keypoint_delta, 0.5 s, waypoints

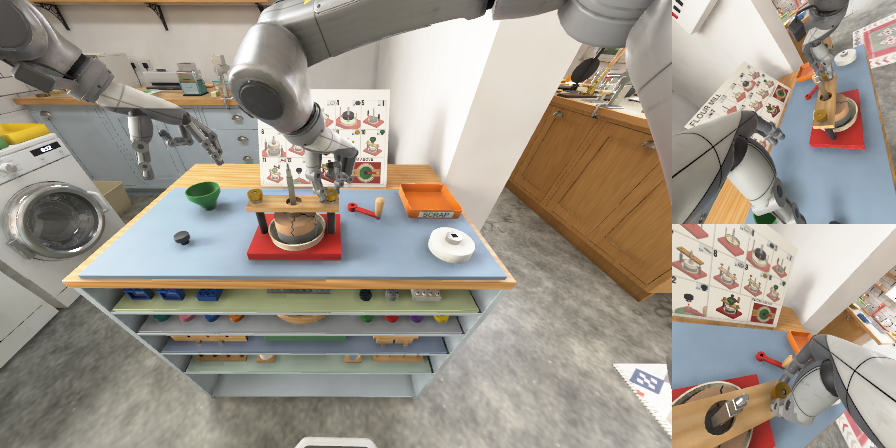R -12 240 397, 0 100 -1, 71 1 70, 11, tips 15 32 134, 17 70 135, 7 49 68, -11 47 60. L -298 192 414, 0 100 1, -77 1 -63, 104, tips 9 10 133, 25 -112 135, 7 -113 135, -11 -43 71. Camera 384, 0 63 77, 100 0 0

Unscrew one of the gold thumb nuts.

R500499500515500504487500497t501515496i501488497m500500500r500500500 L500500500504500503497500497t500500500m500500500r499500500
